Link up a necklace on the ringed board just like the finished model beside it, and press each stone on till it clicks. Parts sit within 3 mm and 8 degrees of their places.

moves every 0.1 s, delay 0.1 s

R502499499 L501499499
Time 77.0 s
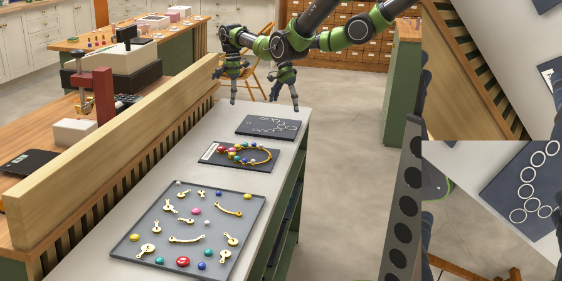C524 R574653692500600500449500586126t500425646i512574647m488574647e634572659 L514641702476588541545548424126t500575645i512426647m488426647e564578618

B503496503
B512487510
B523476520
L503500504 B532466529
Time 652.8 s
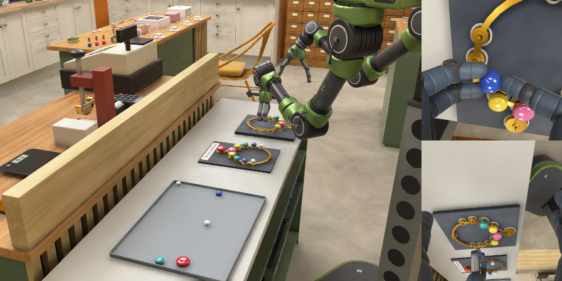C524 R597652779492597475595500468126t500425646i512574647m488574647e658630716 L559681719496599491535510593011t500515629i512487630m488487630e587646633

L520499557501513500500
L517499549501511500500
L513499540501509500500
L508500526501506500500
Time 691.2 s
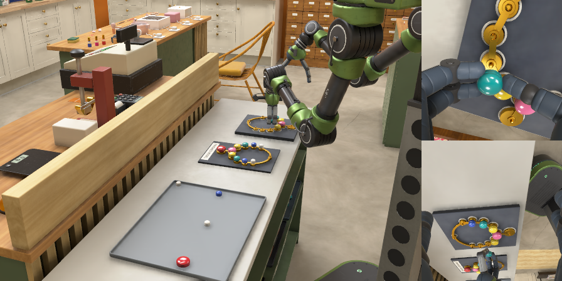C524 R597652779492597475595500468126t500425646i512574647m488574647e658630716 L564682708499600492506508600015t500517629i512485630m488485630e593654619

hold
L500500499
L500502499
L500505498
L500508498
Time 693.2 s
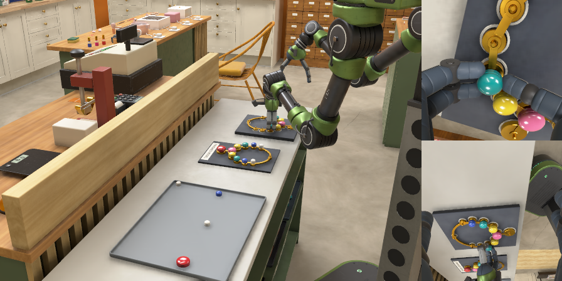C524 R597652779492597475595500468126t500425646i512574647m488574647e658630716 L564688708499600492506508600015t500517629i512485630m488485630e594654617

L500501499
hold
L500501499
L500501499
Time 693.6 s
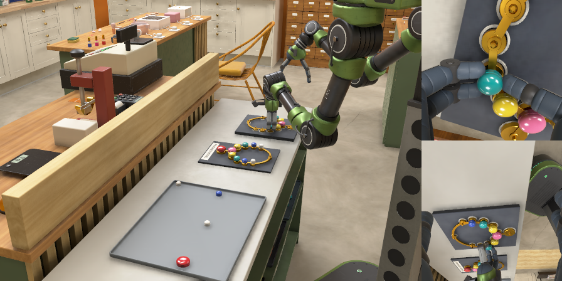C524 R597652779492597475595500468126t500425646i512574647m488574647e658630716 L564689708499600492506508600015t500517629i512485630m488485630e594654617

hold
L500500499
L500500499
L500501499
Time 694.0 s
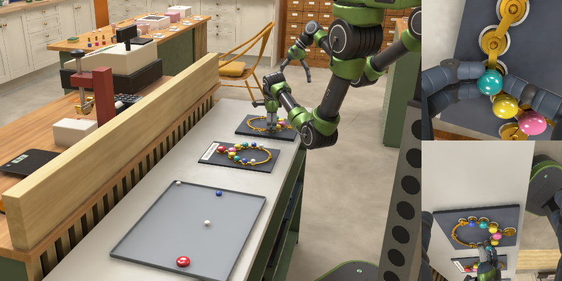C524 R597652779492597475595500468126t500425646i512574647m488574647e658630716 L564689708499600492506508600015t500517629i512485630m488485630e594654617

hold
L500501499
L500501499
hold
L500501499
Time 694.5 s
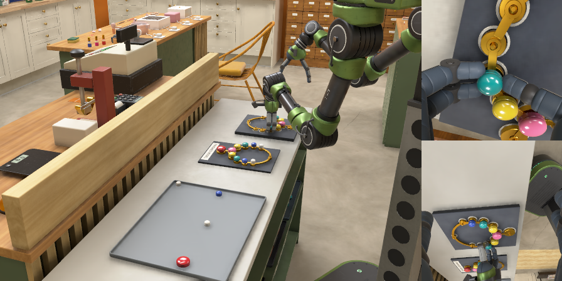C524 R597652779492597475595500468126t500425646i512574647m488574647e658630716 L564689708499600492506508600015t500517629i512485630m488485630e594654617

Lt500497499m500502500
L500499499t500496499
hold
Lt500496498
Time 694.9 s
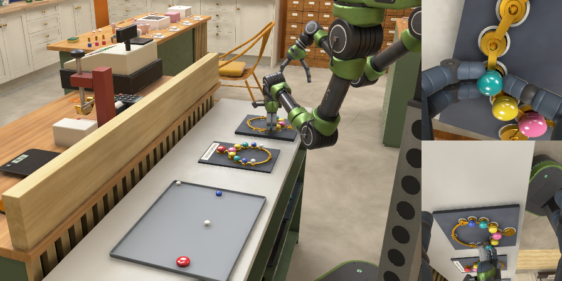C524 R597652779492597475595500468126t500425646i512574647m488574647e658630716 L564689708499600492506508600014t500517629i512485630m488485630e594654617

Lm500503499
hold
hold
Li500503499
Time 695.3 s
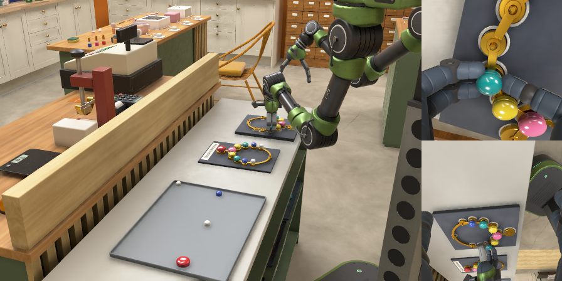C524 R597652779492597475595500468126t500425646i512574647m488574647e658630716 L564689708499600492506508600014t500516629i512485630m488484630e594654617

Lt500494497i500505498m500505498
L501500499
L500501499
Lm500505498
L500502499
hold
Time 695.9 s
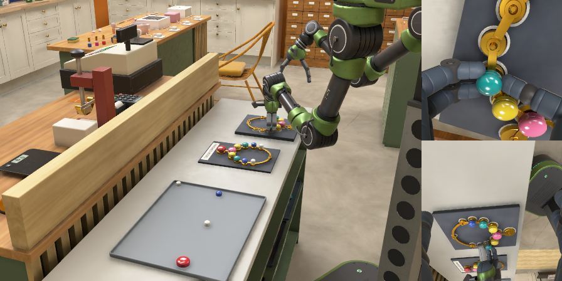C524 R597652779492597475595500468126t500425646i512574647m488574647e658630716 L564689708499600492506508600013t500516628i512486630m488485630e594654617

L500503499
hold
hold
L500503499
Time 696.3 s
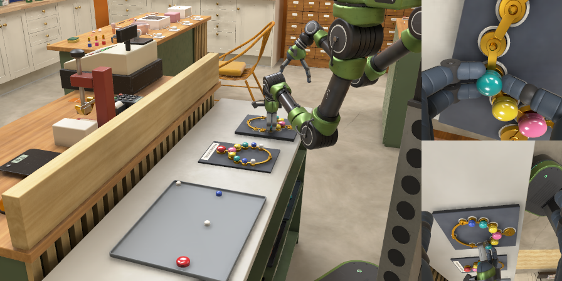C524 R597652778492597475595500468126t500425646i512574647m488574647e658630716 L564690708499600492506508600013t500516628i512486629m488485629e594654617

hold
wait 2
L500502499
L500501499t500496498i500503500m500503500
Lt500499499i500501500m500501500
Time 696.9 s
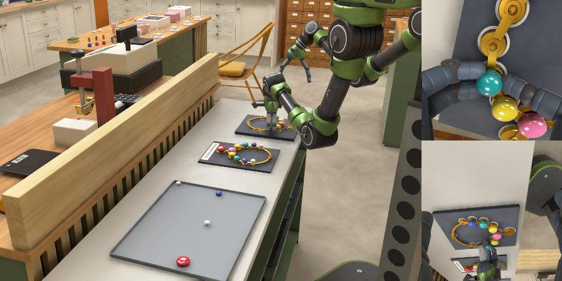C524 R597652779492597475595500468126t500425646i512574647m488574647e658630716 L564690708499600492506508600013t500516628i512486629m488485629e594654617

Lt500501500i500499500m500499500
Lt500502500i500498500m500498500
Lt500502500i500498500m500498500
hold
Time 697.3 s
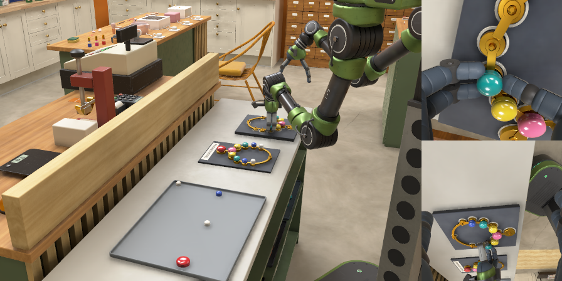C524 R597652779492597475595500468126t500425646i512574647m488574647e658630716 L564690708499600492506508600016t500518629i512485629m488484629e594654617

hold
L500499498
L500496498i500498501m500499501
L501492499501500500500m500498501
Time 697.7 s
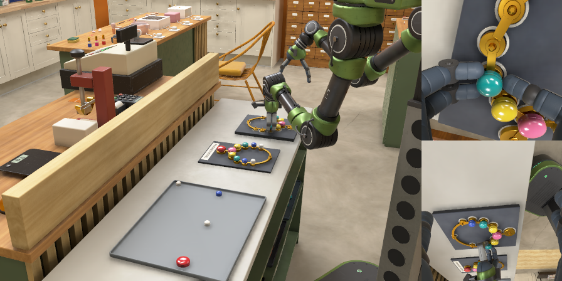C524 R597652779492597475595500468126t500425646i512574647m488574647e658630716 L564690708499600492506508600018t500519629i512484629m488483629e594655617

L501488499502500499500i500499500m500499500
L501487499504500499500
L500487498504500500500m500501500
L500490498504500500500
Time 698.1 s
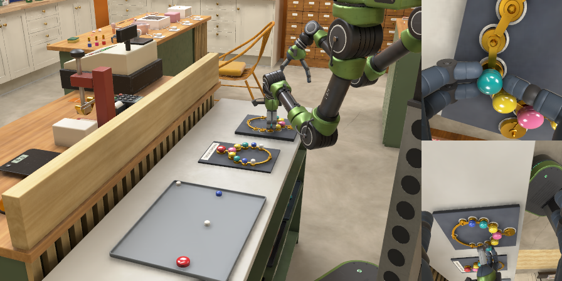C524 R597652779492597475595500468126t500425646i512574647m488574647e658630716 L564686708500600495506505600019t500519629i512483630m488482629e594655616

L500493498
hold
hold
L500499499
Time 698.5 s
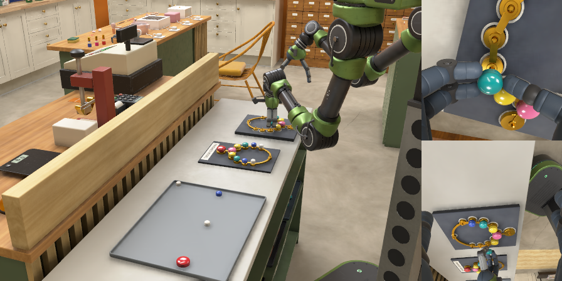C524 R597652779492597475595500468126t500425646i512574647m488574647e658630716 L564684708499600497506503600019t500519629i512483629m488483630e594655615

Lt500496501i500504501m500504501
hold
Lt500501501m500501501
Lt500499499i500500499m500501499
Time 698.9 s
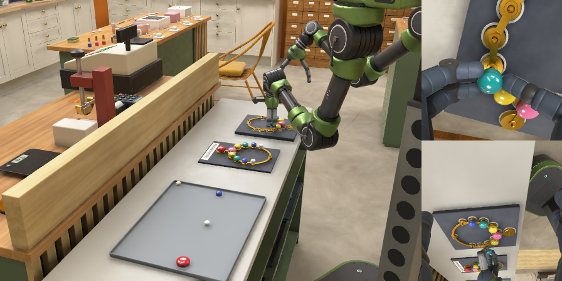C524 R597652779492597475595500468126t500425646i512574647m488574647e658630716 L564684708499600497506503600016t500518630i512485631m488484631e594655615

Lt500496497i500501498m500503498
Lt500492495i500503497m500504497
hold
Li500504499m500505498
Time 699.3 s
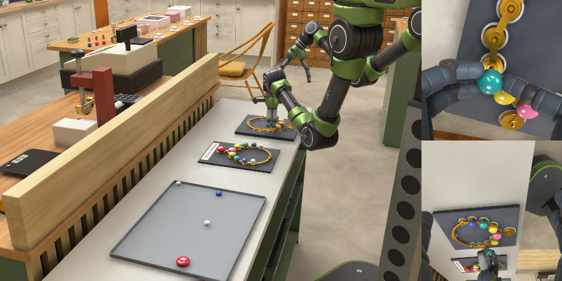C524 R597652779492597475595500468126t500425646i512574647m488574647e658630716 L564684708499600497506503600014t500516628i512485629m488484630e594655615

Lt500495498
hold
L500500499m500505498
L499501500i500504498
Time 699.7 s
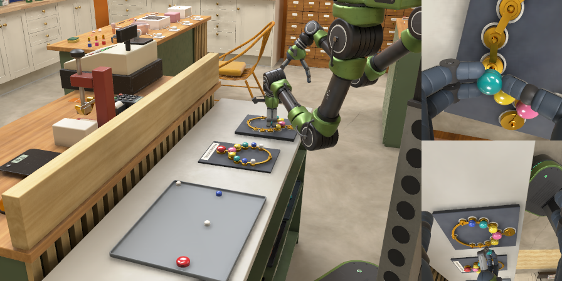C524 R597652779492597475595500468126t500425646i512574647m488574647e658630716 L564684708499600497506503600014t500516628i512485630m488485630e594655615

L499502500
L499502500
L500502499
L500502499
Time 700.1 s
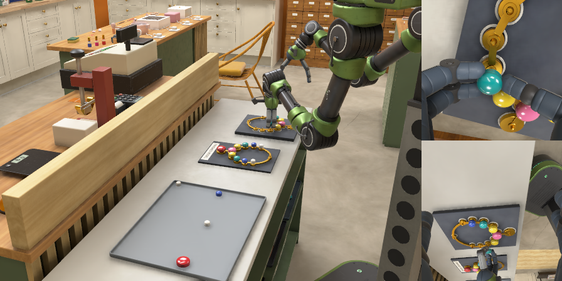C524 R597652779492597475595500468126t500425646i512574647m488574647e658630716 L563685708499600497506503600014t500516628i512485630m488485630e594655616

L500502499
L501502499
L501502499
L501502499
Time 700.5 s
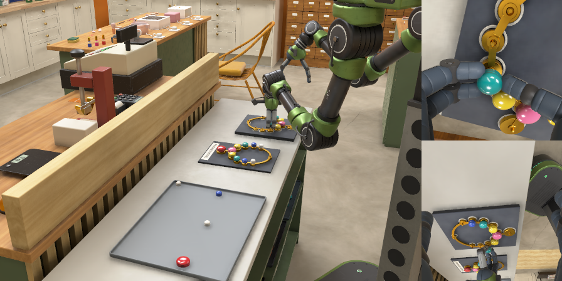C524 R597652779492597475595500468126t500425646i512574647m488574647e658630716 L563686708499600497506503600014t500516628i512485630m488485630e594655615

L500502499
L500502499
hold
L500501498
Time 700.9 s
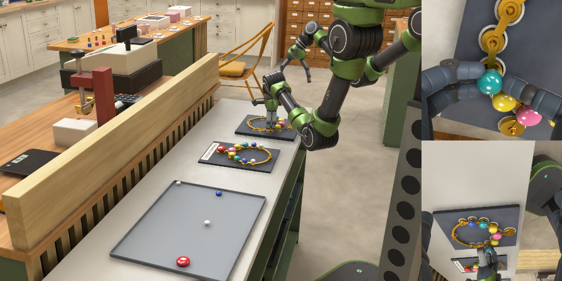C524 R597652779492597475595500468126t500425646i512574647m488574647e658630716 L563687708499600497506503600014t500516628i512485630m488485630e594655615

hold
hold
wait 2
L501500500499500500500
L501500500496500500500
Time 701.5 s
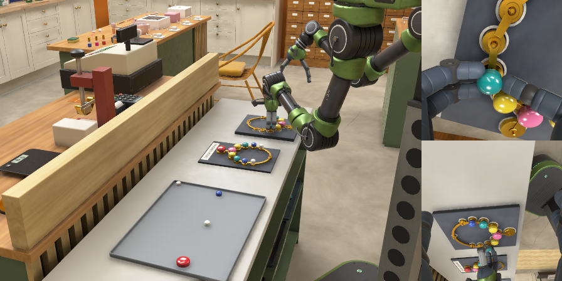C524 R597652779492597475595500468126t500425646i512574647m488574647e658630716 L563687708499600497506503600014t500516628i512485630m488485630e594655615

L501501500495500500500
L501501499
L501501499
L501501498
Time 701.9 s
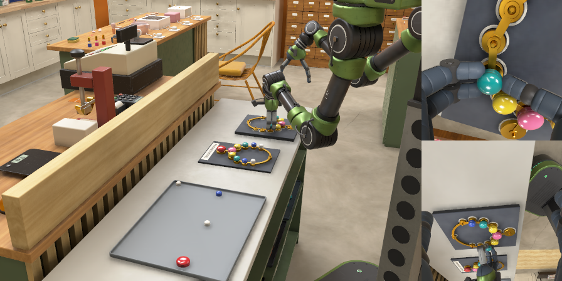C524 R597652779492597475595500468126t500425646i512574647m488574647e658630716 L564688708499600493506507600014t500516628i512485630m488485630e594654617

L501501498
L500501499
L500501500
L500501500
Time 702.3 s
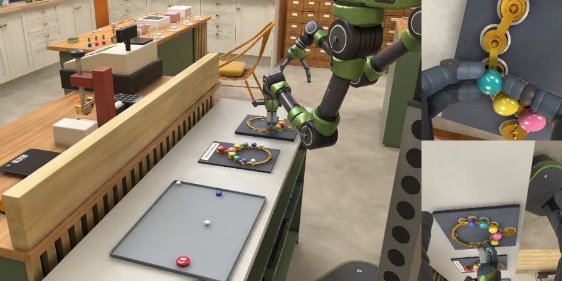C524 R597652779492597475595500468126t500425646i512574647m488574647e658630716 L564688708499600493506507600014t500516628i512485630m488485630e594654617

hold
L500501499
hold
L500501499t500495499i500504498m500506497
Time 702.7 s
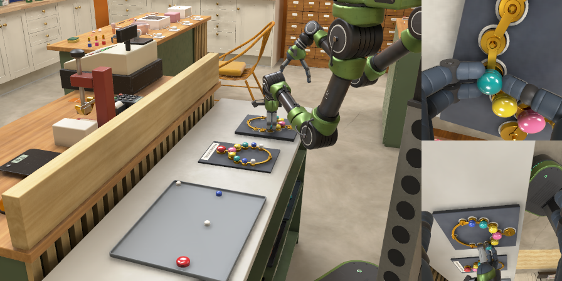C524 R597652779492597475595500468126t500425646i512574647m488574647e658630716 L564689708499600493506507600014t500516628i512485630m488485630e594654617

hold
L500501499
hold
L501501499
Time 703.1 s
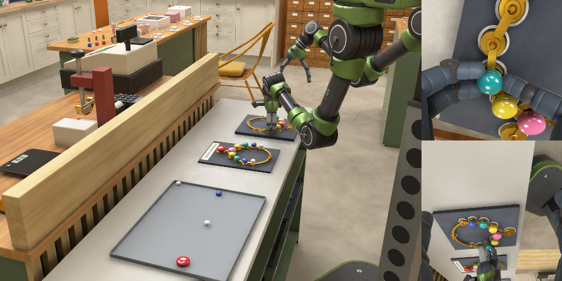C524 R597652779492597475595500468126t500425646i512574647m488574647e658630716 L564689708499600493506507600014t500516629i512485629m488485630e594654617

L501501499
hold
hold
hold
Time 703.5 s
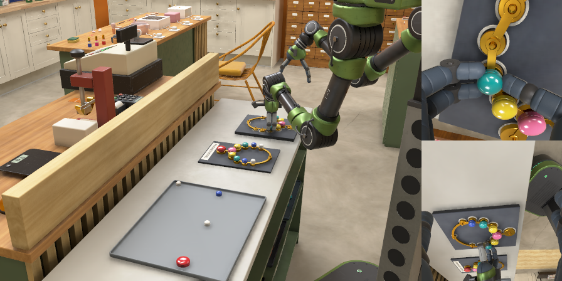C524 R597652779492597475595500468126t500425646i512574647m488574647e658630716 L564689708499600493506507600014t500516629i512485629m488485630e594655617

hold
L500499499
L500498499
hold
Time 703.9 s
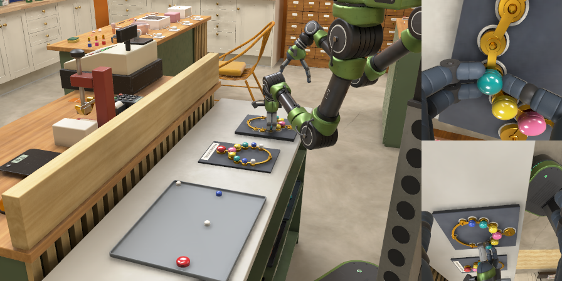C524 R597652779492597475595500468126t500425646i512574647m488574647e658630716 L564689708499600493506507600014t500516629i512485629m488485630e594655617

L500498499
L500498499
hold
hold
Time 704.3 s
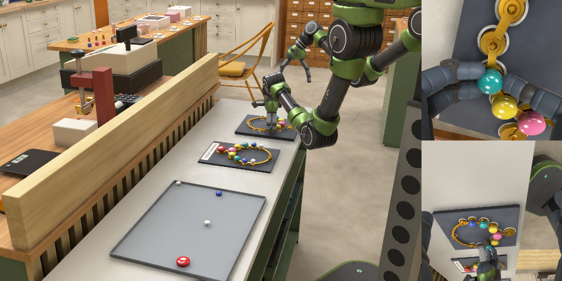C524 R597652779492597475595500468126t500425646i512574647m488574647e658630716 L564689708499600493506507600014t500517629i512485629m488485630e594654617

hold
Lt500494496m500504498
L500500499t500496497i500503499
Lt500499500i500501500m500501500
